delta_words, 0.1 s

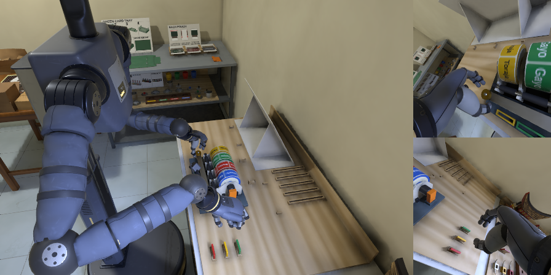R 63 704 473, 0 100 0, 98 0 18, 36, tips 15 21 124, 23 72 125, 6 73 125, -10 40 66, -22 39 60. L -44 806 922, 0 100 0, -51 0 -86, 48, tips 15 -16 124, 24 -79 125, 6 -81 125, -9 -40 66, -22 -39 59. Base. Camera 891, 0 62 79, 100 1 0

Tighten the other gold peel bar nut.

R right 0 close 1t500500500m501501500r500500500l500500500 L right 1 down 4 close 5t500498500i500503500m500504500r500500500l500501500 B500500500
